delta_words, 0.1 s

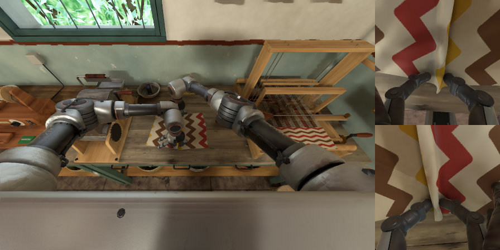R -61 661 521, -2 100 1, -100 -2 1, 7, tips 0 -16 143, 23 87 140, 0 9 145, -23 88 140. L -59 659 308, -1 100 0, 100 1 -1, 19, tips 0 18 145, 23 -103 129, 0 -18 147, -23 -103 129. Base. Head 0 56. Camera 1557, 0 83 56, 100 0 0

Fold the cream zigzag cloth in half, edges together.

R down 3 away 1 tipaway 0 open 4t500498502i500507496m500502501r500506496 L down 5 away 1 tipaway 0 open 11t500507503i500500500m500497502r500500500 B500500500
